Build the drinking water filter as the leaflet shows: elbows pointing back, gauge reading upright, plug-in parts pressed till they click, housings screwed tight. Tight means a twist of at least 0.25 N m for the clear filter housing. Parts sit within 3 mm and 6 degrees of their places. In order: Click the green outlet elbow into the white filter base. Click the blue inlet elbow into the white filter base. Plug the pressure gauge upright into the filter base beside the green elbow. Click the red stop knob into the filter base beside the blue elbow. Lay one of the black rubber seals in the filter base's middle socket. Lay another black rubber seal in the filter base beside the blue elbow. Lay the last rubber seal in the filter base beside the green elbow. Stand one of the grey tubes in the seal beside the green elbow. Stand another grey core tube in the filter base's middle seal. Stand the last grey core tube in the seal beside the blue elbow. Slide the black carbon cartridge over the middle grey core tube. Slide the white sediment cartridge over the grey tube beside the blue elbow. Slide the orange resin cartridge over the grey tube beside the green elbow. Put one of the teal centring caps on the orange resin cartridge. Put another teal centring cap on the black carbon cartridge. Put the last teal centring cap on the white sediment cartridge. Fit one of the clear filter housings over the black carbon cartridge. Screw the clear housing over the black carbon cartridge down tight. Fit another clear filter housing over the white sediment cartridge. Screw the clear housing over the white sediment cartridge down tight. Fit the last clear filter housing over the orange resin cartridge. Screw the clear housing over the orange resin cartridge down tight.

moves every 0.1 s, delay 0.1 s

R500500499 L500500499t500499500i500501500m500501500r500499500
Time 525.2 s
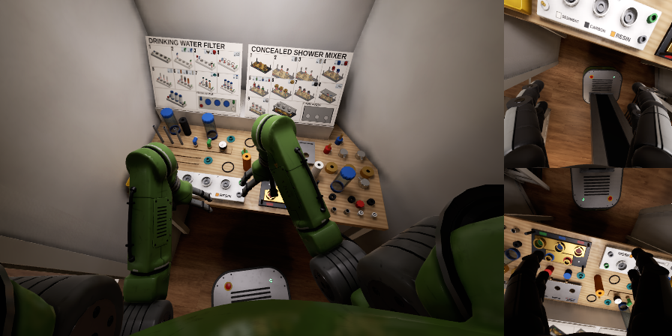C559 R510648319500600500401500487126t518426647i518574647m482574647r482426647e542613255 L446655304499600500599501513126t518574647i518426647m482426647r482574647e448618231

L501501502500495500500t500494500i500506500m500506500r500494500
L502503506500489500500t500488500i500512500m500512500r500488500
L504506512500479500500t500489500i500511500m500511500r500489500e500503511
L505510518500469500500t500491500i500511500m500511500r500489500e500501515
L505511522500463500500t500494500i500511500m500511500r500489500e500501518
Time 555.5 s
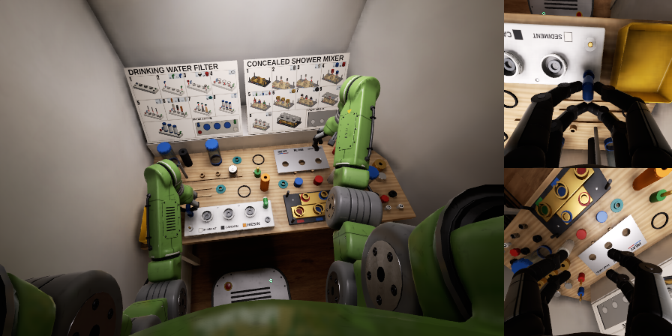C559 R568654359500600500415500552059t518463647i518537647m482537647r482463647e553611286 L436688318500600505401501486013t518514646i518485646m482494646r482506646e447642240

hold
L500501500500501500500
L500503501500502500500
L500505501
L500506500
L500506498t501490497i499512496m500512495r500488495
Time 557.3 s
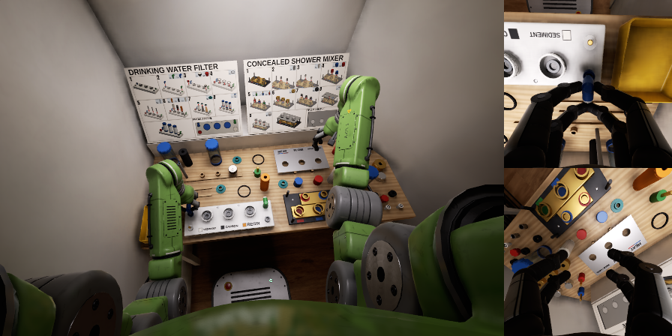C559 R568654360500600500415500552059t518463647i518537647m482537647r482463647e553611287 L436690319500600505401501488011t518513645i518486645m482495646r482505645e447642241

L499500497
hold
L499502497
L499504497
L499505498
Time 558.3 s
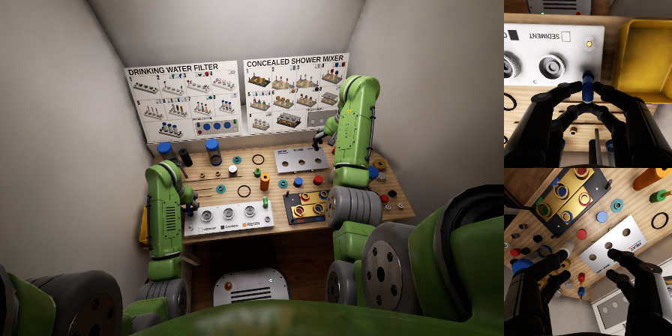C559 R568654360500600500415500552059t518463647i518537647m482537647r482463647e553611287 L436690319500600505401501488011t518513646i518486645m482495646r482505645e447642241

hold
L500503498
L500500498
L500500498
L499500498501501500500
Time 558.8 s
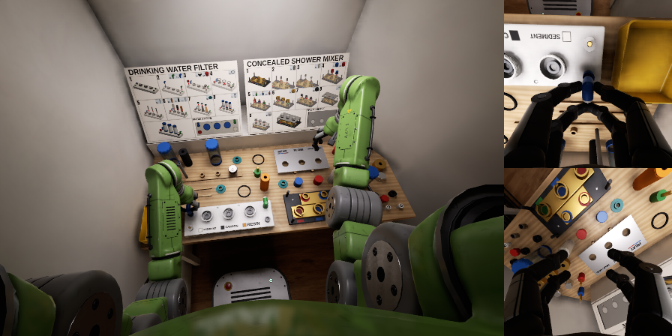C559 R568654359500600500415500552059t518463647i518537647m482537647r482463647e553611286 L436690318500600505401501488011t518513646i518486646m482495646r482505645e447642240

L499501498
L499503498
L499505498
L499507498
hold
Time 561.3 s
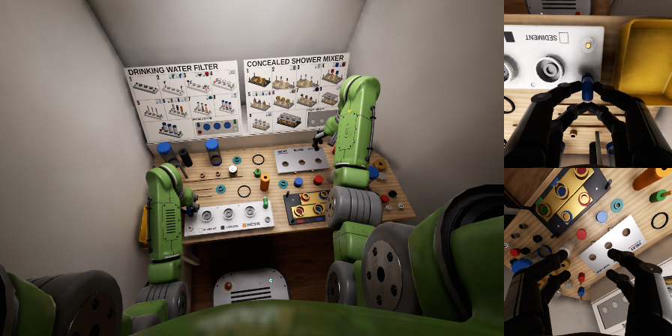C559 R568654359500600500415500552059t518463647i518537647m482537647r482463647e553611286 L436692318500600506401501489013t518514646i518485646m482494646r482505646e447642239

L499500499499499500500i499511496m500511495
L499502500497498501500
L500504501495498502500
L500506501
L500507500
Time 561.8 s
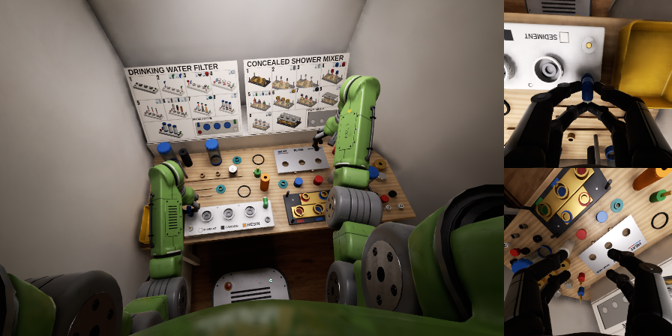C559 R568654359500600500415500552059t518463647i518537647m482537647r482463647e553611286 L436693318498600501401498486012t518514646i518485646m482494646r482505646e447642242

L500508498499500500500t500490496i499514496m500514494r500487494
L500509498t500488495i499516494m500516492r500484492
L500508498t500486494i499519492m500519490r500482490
Lt500485493i499521491m500521488r500480488
Lt500483492i499523490m500523487r500477487
Li499524490m500524486r500477487
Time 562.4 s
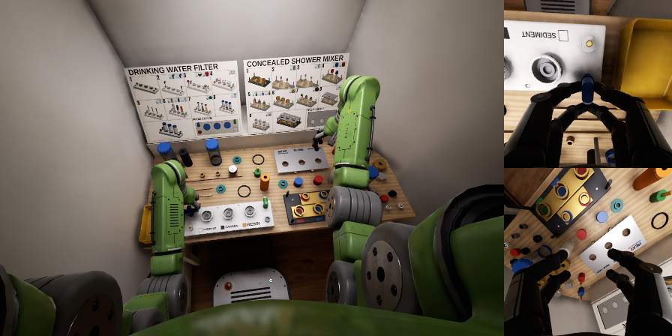C559 R568654360500600500415500552059t518463647i518537647m482537647r482463647e553611287 L435695319498600500401498486011t518513645i518486645m482495646r482505645e446642243

Li499524490
Li499524490
Lt500485494i499520492m500521489r500480489
L500503497t500489496i499515495m500515492r500485493
L500501497t500492497i499511497m500512495r500489495
L500499498t500493497i499508498m500509496r500492496
L500498498t500495498i499506499m500507497r500493497
L500497498i499505499m500505498r500495498
R500499498 L501496498t500497499i499504499m500504498r500496498
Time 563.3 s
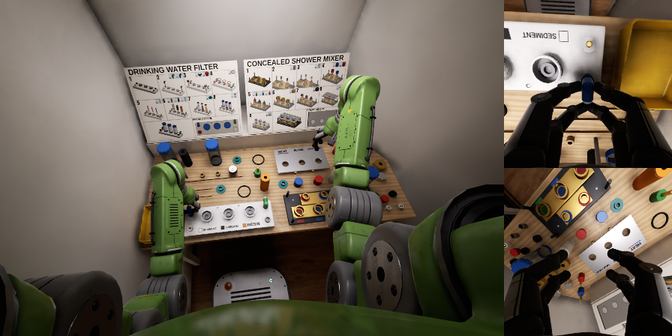C559 R568654359500600500415500552059t518463647i518537647m482537647r482463647e553611286 L436694318498600500401498486013t518514646i518484647m482494646r482506646e447642242

L501496498i499504499r500496499
Li499504499m500503499r500497499
Lt500497499i499503499
Li499503499r500497499
Li499503499m500503499
Li499503499r500498499
Lt500498499i499502499m500502499
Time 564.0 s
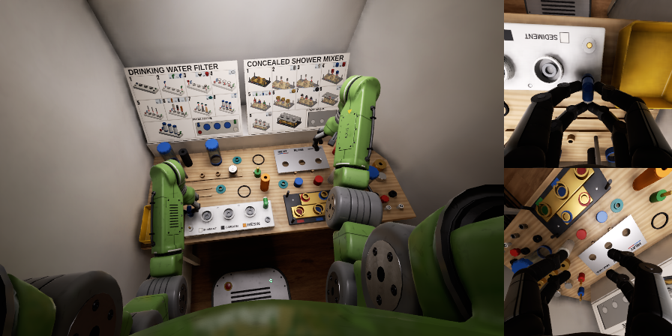C559 R568654359500600500415500552059t518463647i518537647m482537647r482463647e553611286 L436693318498600500401498486016t518516647i518484647m482493647r482507647e447642242

Lt500499500i500501500m500501500r500499500
Lt500501500i500499500m500499500r500501500
Lt500501500i500498500
Lt500502500i500498500m500498500r500502500
Lt500502500i500497500m500497500r500503500
Lt500505500i500495500m500492500r500508500
Lt500510500i500490500m500484500r500516500
Lt500512500i500488500m500482500r500518500
Lt500507499i500492499r500514500
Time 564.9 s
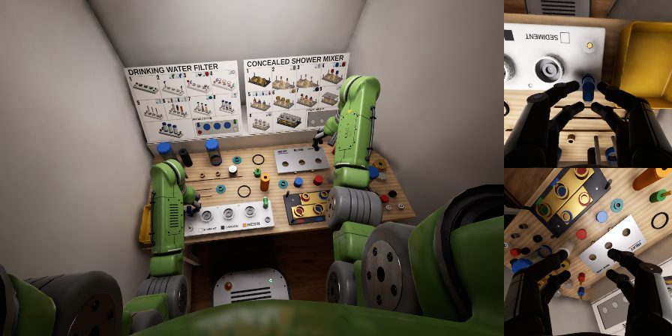C559 R568654359500600500415500552059t518463647i518537647m482537647r482463647e553611286 L436693318498600500401498486033t518525647i518475647m482481647r482519647e447642242

Li500497499
hold
L499499499
L499492499
L501484501
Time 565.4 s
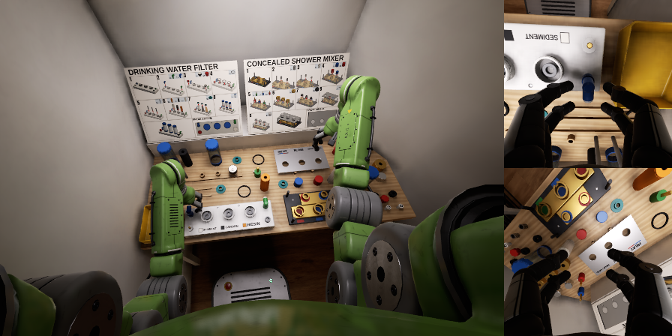C559 R568654359500600500415500552059t518463647i518537647m482537647r482463647e553611286 L436693318498600500401498486043t518529646i518470646m482471647r482529647e447642242

L508477507500502500500
L515473516500505500500
L525477527500508499500
L533485535500510499500
L538492540500512499500
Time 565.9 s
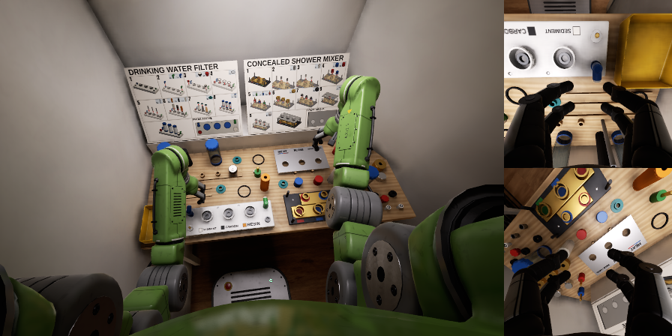C559 R568654359500600500415500552059t518463647i518537647m482537647r482463647e553611286 L444682327499600500400499495043t518529646i518470646m482471647r482529647e448638255

L539496542500512499500
L538498542501512499500
L537500541501512499500
L536504540501512499500
L534509539501511498500
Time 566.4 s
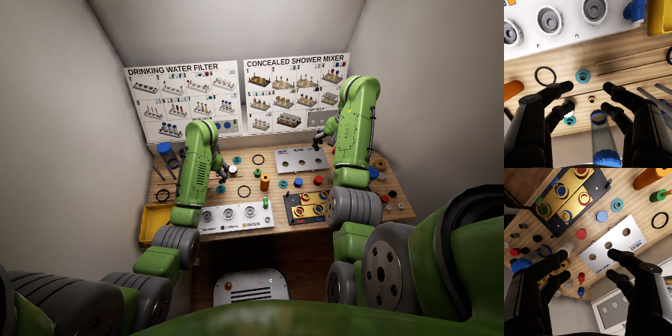C559 R568654359500600500415500552059t518463647i518537647m482537647r482463647e553611286 L464681349499600499401499517043t518529646i518470646m482471647r482529647e454631276

L529517534501510498500
L522523527501508499500
L512523516
L504517506502502499500
L500509499
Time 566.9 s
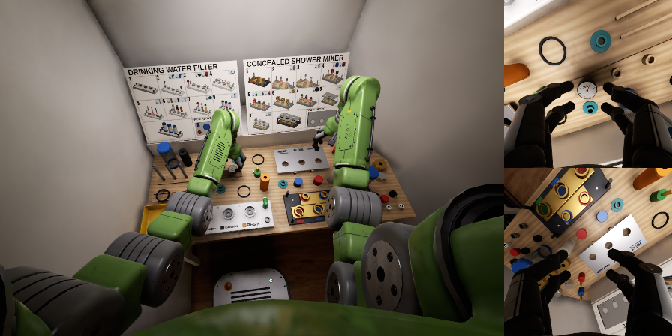C559 R568654359500600500415500552059t518463647i518537647m482537647r482463647e553611285 L475690363500600499405500530043t518529646i518470646m482471647r482529647e459625288

hold
hold
L499500499
hold
hold
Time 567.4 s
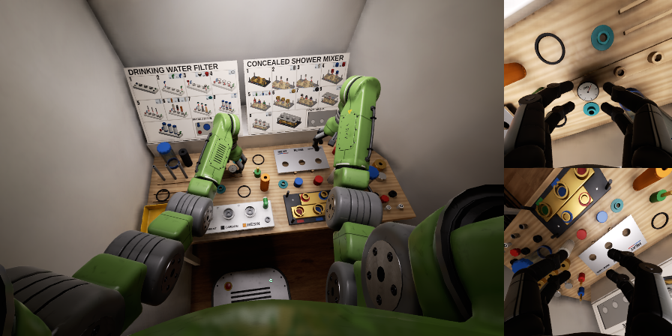C559 R568654359500600500415500552059t518463647i518537647m482537647r482463647e553611286 L476692364500600500405500531043t518529646i518470646m482471647r482529647e459625288

hold
hold
hold
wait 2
L498499499
hold
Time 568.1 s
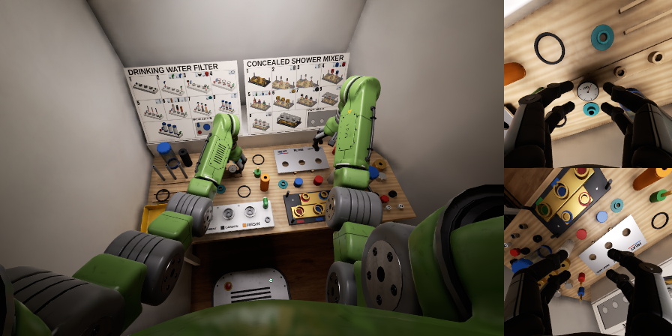C559 R568654359500600500415500552059t518463647i518537647m482537647r482463647e553611286 L475692364500600500405500531043t518529646i518470646m482471647r482529647e459625288

hold
hold
L500506499
L500513499
L500515499
L500513499
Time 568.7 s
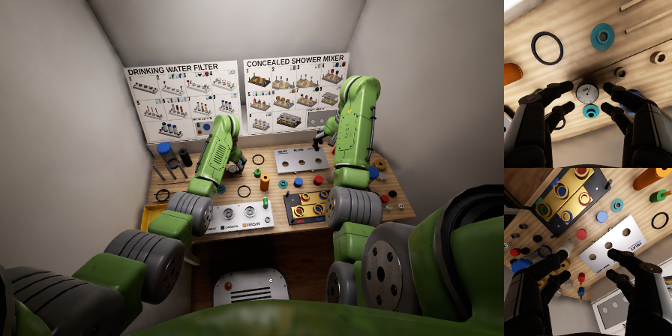C559 R568654359500600500415500552059t518463647i518537647m482537647r482463647e553611286 L476696364500600500405500531043t518529646i518470646m482471647r482529647e459625288

L500508499
hold
hold
hold
hold
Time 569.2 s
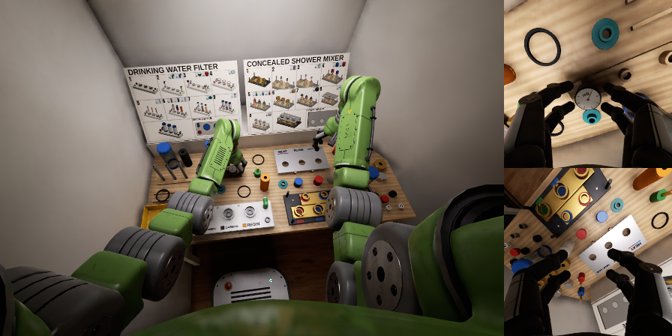C559 R568654359500600500415500552059t518463647i518537647m482537647r482463647e553611285 L476699364500600500405500531043t518529646i518470646m482471647r482529647e459625288

Lt500495500i500505500m500506500r500494500
Lt500490500i500511500m500512500r500489500
Lt500489500i500511500m500512500r500488500
Lt500489500i500511500m500511500r500488500
Lt500501500i500505500m500506500r500495500
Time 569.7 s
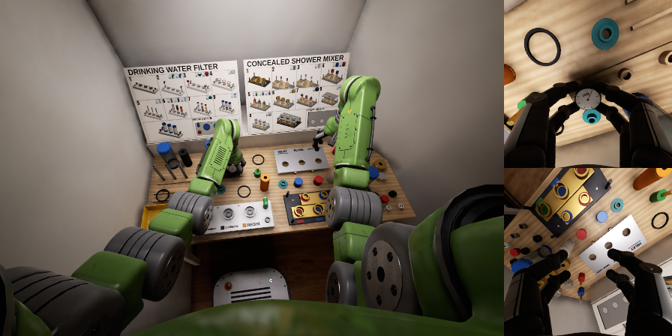C559 R568654359500600500415500552059t518463647i518537647m482537647r482463647e553611285 L476699364500600500405500531023t518519647i518480647m482482647r482518647e459625288

Lt500498499i500504499m500505498r500497499
Lt500492497i500511496m500512495r500490496
Lt500488496i500514495m500515494r500485494
Li500513495m500513494r500486494
hold
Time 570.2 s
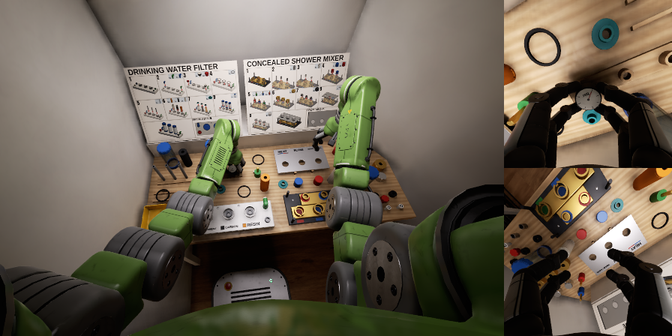C559 R568654359500600500415500552059t518463647i518537647m482537647r482463647e553611285 L476699364500600500405500531021t519519646i518481647m482484647r482516646e459625288

L499494499i500513495m500513495r500488495
L499486499
L499475498
L499465497i500514495m500514495r500487495
L505462490t500489496i500516494m500516494r500485494
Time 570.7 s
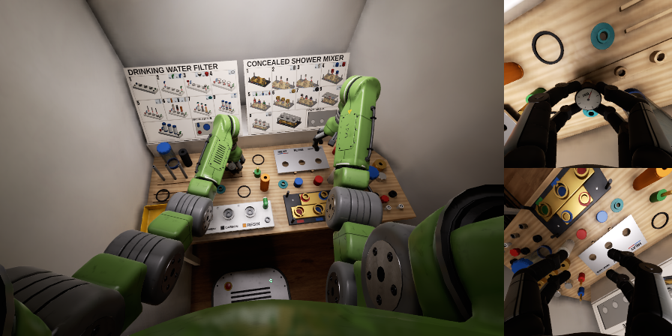C559 R568654359500600500415500552059t518463647i518537647m482537647r482463647e553611285 L476689363500600501405500531021t519518646i518482646m482484646r482516646e459626287

L515465477t500487495i500518493m500518493r500483493
L523473463i500519492
L528483455t499487495
L530491451
L532495451
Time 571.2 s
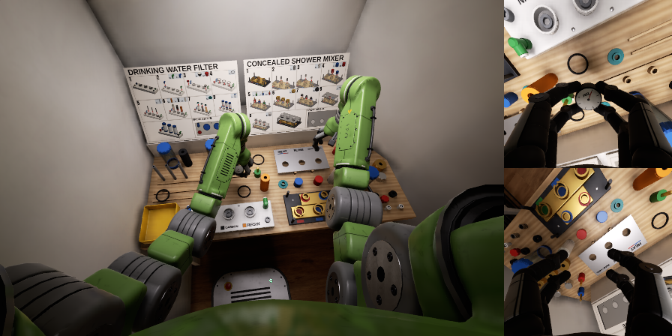C559 R568654359500600500415500552059t518463647i518537647m482537647r482463647e553611286 L487677346500600501405500530020t519518646i518482646m482485646r482516646e462631274

L532497451
L530499451
L529501451
L531505450
L530511453
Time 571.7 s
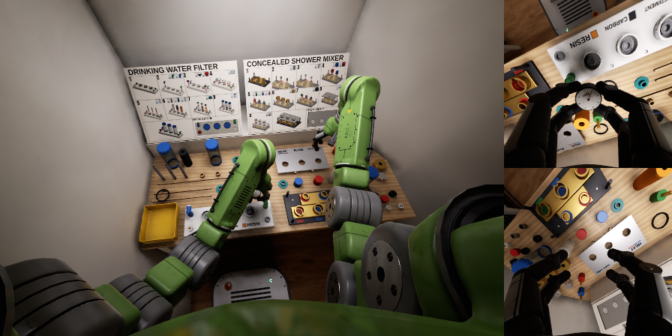C559 R568654359500600500415500552059t518463647i518537647m482537647r482463647e553611286 L504677321500600501405500530020t519518646i518482646m482485646r482516646e463636259

L527519459
L519523471
L509521485t499488495i501516493m501514494r501485493
L502515495t499487495i501518493m501516494r501483493
Lt499486495i501518493m501516493r501483493
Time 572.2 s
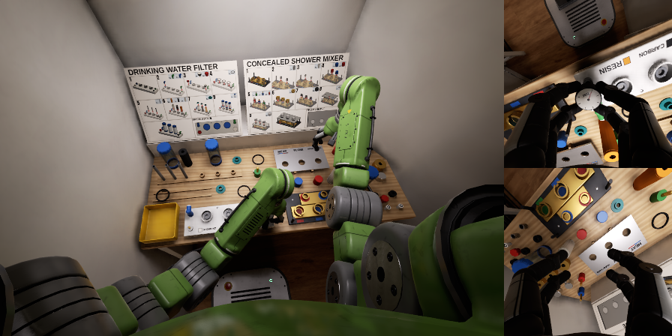C559 R568654359500600500415500552059t518463647i518537647m482537647r482463647e553611286 L513687309500600500405500530020t519518646i518482646m482485646r482515646e462640253

Lt499489496i501515494m501514495r501486495
Lt499491497i501512495m501511496r501489496
Li501512495m501511496r501489496
Li501513495m501511496r501489496
Li501513495m501511496r501489496
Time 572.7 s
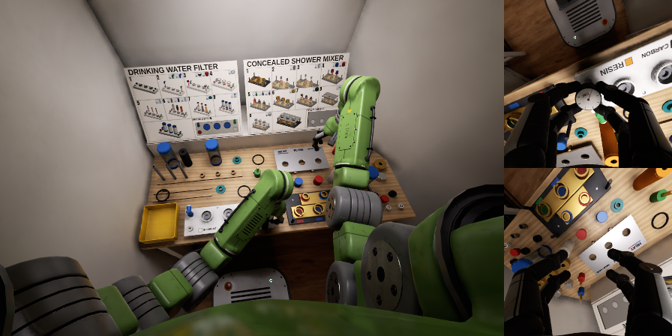C559 R568654359500600500415500552059t518463647i518537647m482537647r482463647e553611286 L513687309500600500405500531020t519518646i518482646m482485646r482516646e462640252

Li501513495m501511496r501489496
Li501513495m501511496r501489496
Li501513495m501511496r501489496
L499500499t499490496i501513495m501511496r501489496
L498502498500503500500i501513495m501511496r501489496
L498505498500506500500i502513495m502511496r502489496
L498506498i502513496m502511496r502489496
L499506499i502513496m502511496r502489496
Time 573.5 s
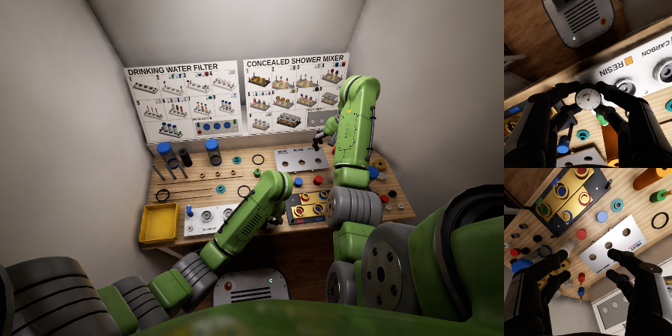C559 R568654359500600500415500552059t518463647i518537647m482537647r482463647e553611286 L512689308500600500407500536020t519518646i518482646m482485646r482516646e462640252

L499505500i502513495m502511496r502489496
L499504500i502513495m502511496r502489496
L498502499i502513495m502511496r502489496
Li502513495m502511496r502489496
Li502513495m502511496r502489496
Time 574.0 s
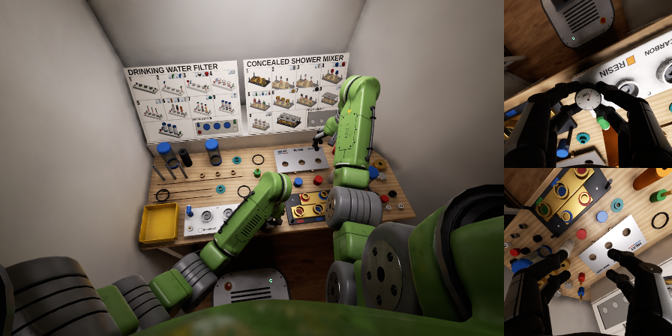C559 R568654359500600500415500552059t518463647i518537647m482537647r482463647e553611286 L512691309500600500407500536020t519518646i518482646m482485646r482516646e461640252

L499500499i502513495m502511496r502489496
Li502513495m502511496r502489496
Li502513495m502511496r502489496
Li502513495m502511496r502489496
Li502513495m502511496r502489496
L499500499500501500500i502513495m502511496r502489496
L499503499i502513495m502511496r502489496
L499506498500501500500i502513495m502511496r502489496
L499508498i502513495m502511496r502489496
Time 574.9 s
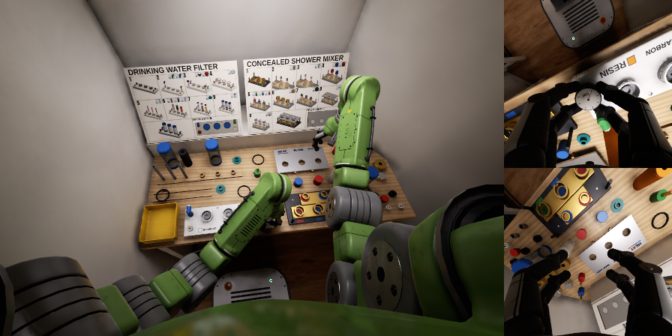C559 R568654359500600500415500552059t518463647i518537647m482537647r482463647e553611286 L512693309500600500407500537020t519518646i518482646m482485646r482516646e461641252

L499508498i502513495m502511496r502489496
L499506498t499489496i502515494m502513495r502487495
L498504498500500500500t499488495i502517493m502515494r502485494
L498504498t499487495i502519493m502517493r502483493
Li502519493m502517493r502484493
Li502519493m503517494r502484494
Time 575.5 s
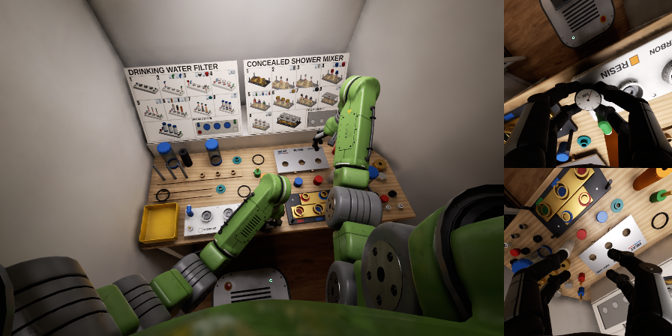C559 R568654359500600500415500552059t518463647i518537647m482537647r482463647e553611286 L513694309501600500407501537019t519518646i518482646m482485646r482515646e461641252

Li503518493m503517494r503484494
Lt498489496i503516494m503514495r503487495
L499501498t499492497i503512496m503509497r503491497
L499498498t499494498i503509497m503506498r503494498
L499497498t499496499i502506498m502505499r502496499
L498496498t499497499i502505499m501504499r502497499
L498495498t499498499i502504499m501503499r502498499
L499494498i501503499m501503499r501499500
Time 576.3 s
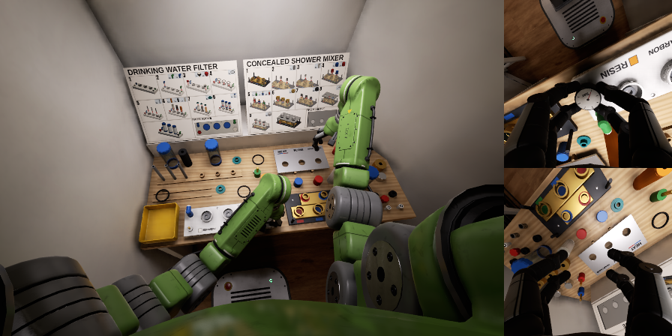C559 R567654359500600500415500552059t518463647i518537647m482537647r482463647e552611285 L512693308500600500407500537022t518519646i518481647m482483647r482516646e461641251

L499494498t500499500i501503499m501503499r501499500
Li501502499m501503499r501499500
Li501502500m501503499r501498499
Li501501500m501503499r501498499
Li501501500m501503499r501498499
Li501501499r501498499
Rt500503500i500497500m500497500r500503500 Lt500499500m500502499
Rt500505500i500495500m500495500r500505500 Lt500499500i500501500m500501500r500499500
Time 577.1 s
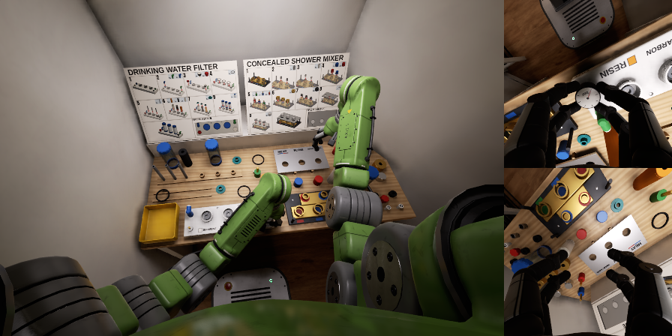C559 R568654359500600500415500552058t518463647i518537647m482537647r482463647e553611286 L512692308500600500407500537023t518519647i518480646m482481647r482518647e461641251

Rt500505500i500495500m500495500r500505500 Lt500501500i500499500m500499500r500501500
Rt500505500i500495500m500495500r500505500 L499499499t500502500m500499500r500502500
Rt500503499i500496499m500496499r500504499 Lt500503500i500498500m500498500r500502500
Rt500508499i500489498m500489498r500511498 Lt500503500i500497500m500498500r500503500
Rt500502500i500497500m500497500r500503500 Lt500505500i500494500m500493499r500507500
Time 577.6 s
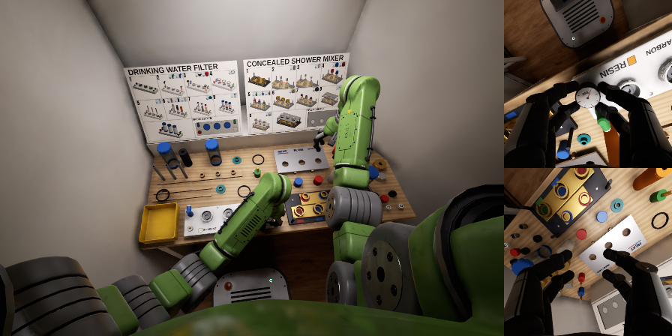C559 R568654359500600500415500552041t518471646i518528646m482528646r482472646e553611286 L512692308500600500407500537028t518522647i518478647m482479648r482521647e461641252

Rt500506499i500493499m500493499r500507499 Lt500507500i500493500m500491499r500509500
Rt500497501i500504501m500504501r500496501
hold
Lm500499500
Rt500499500
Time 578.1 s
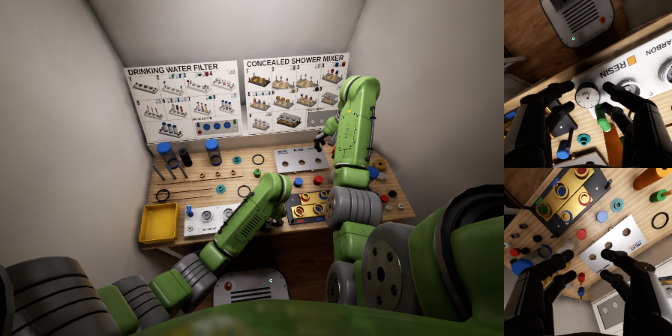C559 R568654359500600500415500552042t518471647i518529647m482529647r482471647e553611286 L512692308500600500407500537042t518529647i518471647m482471647r482529647e461641252

R500499498 L499498499
R505500497501497500500 L499492499
R511501495501494500500 L498485499
R519503490502489499500 L493475499500498500500
R527504486503485499500 L484467500500495500500
R532504484504482499500 L471466500500491500500
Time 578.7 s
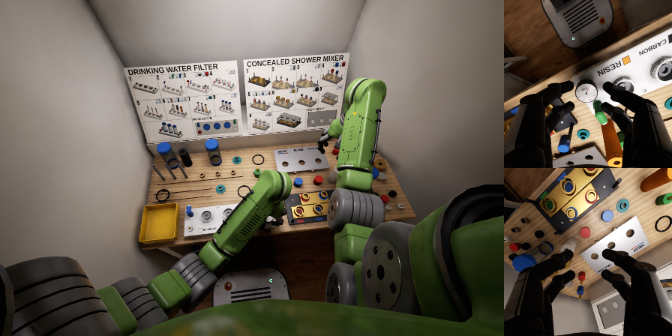C559 R574656357500600502409499541042t518471647i518529647m482529647r482471647e555613282 L510684308501600500406501535042t518529647i518471647m482471647r482530647e461639251

R534504485504481499500 L460471500500487500500
R534506485504481499500 L453477501500485500500
R534505486504481500500 L450481503499484501500
R534505486504481500500 L448484503499483501500
R535506487504481500500 L447485503500483501500
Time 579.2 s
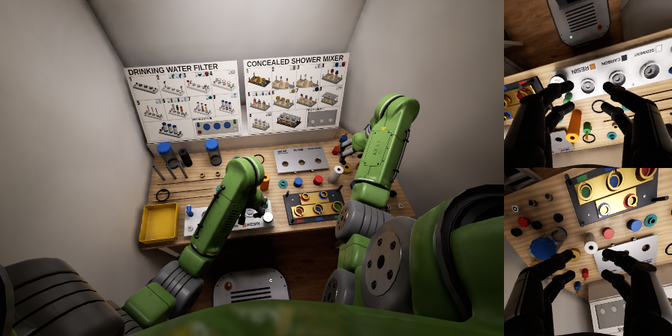C559 R593658350498600510400497507042t518471647i518529647m482529647r482471647e561614277 L488671310502600500401502511042t518529647i518471647m482471647r482530647e452635246

R534507487504481500500 L448486502500483501500
R534506487504481500500 L448487502499483501500
R534506486504482501500 L448486502499483501500
R534506487504482501500 L448485502500483502500
R534507487504481501500 L449485502500483502500
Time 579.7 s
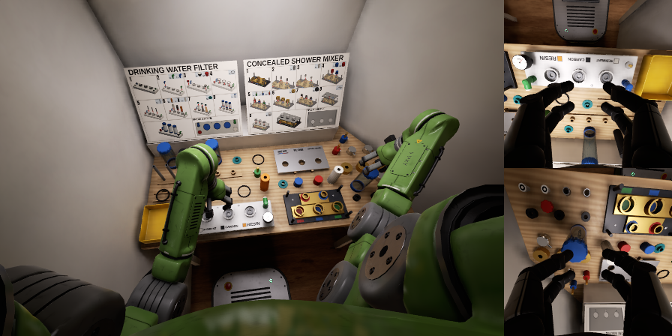C559 R611662344491598515404496473042t518471647i518529647m482529647r482471647e569614276 L461663311502600500402502480042t518529647i518471647m482471647r482530647e448628240

R534508487503481501500 L450485502500483501500
R534515487503481501500 L455487501500485501500
R534523487503481501500e526494505 L462489500500488501500
R529536488503484502500e525498505 L473492500500491501500
R523545490502487501500 L482495500500494501500
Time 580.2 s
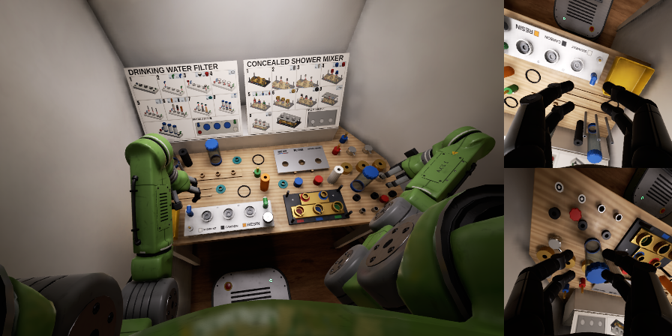C559 R629672338482597516419495441042t518471647i518529647m482529647r482471647e582611279 L439657312501600501411502455042t518529647i518471647m482471647r482530647e447622241

R514548492502492500500 L490498499
R508543495502496499500 L495499499500499501500
R502533497
R499521499500500499500
R498510499
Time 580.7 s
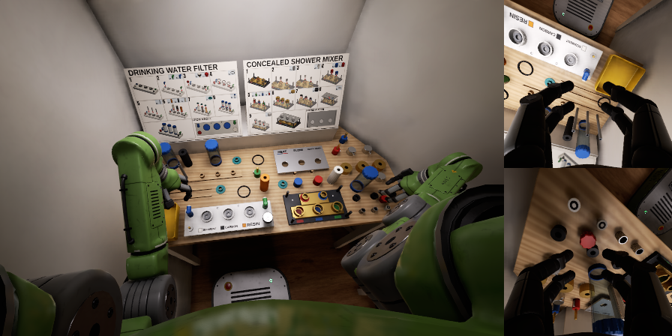C559 R635694336479596516427495432043t518471647i518529647m482529647r482471647e588615280 L435656312500600501412501452042t518529647i518471647m482471647r482530647e446621241

hold
hold
hold
hold
R498506499
